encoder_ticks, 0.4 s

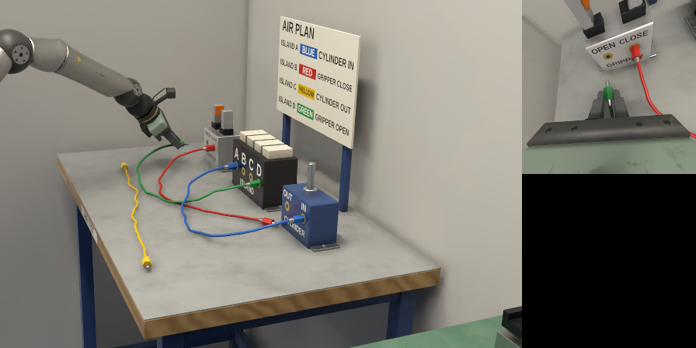R joints -25 53 2 65 -23 19 52, 785 331 68, 66 20 -72, -3 -96 -29, 16. Torso joints 482. Camera 215 -1572 626, 38 87 -31, 92 -39 3
1768,2657,2070,2788,1792,2267,2636,16,482

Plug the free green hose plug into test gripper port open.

1760,2663,2055,2780,1794,2269,2652,0,482
